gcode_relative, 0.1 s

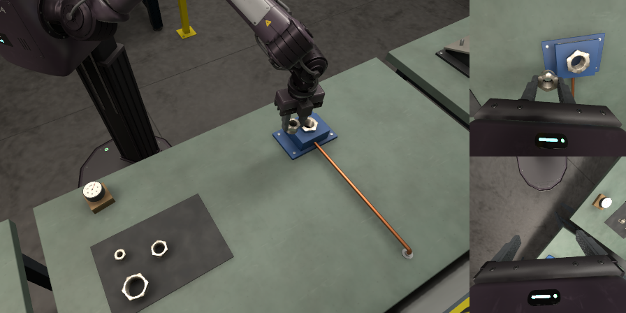R 375 24 1197, 0 0 -100, 0 100 0, 110. L 21 742 970, 0 0 -100, -61 79 0, 37. Base. Camera 598 789 1642, -52 -20 -83, -35 94 0

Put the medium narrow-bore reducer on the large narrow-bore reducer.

T2 G91 G1 X-16.5 Y9.4 Z-1.6 A0.2 B-0.1 C4.1 S0.0
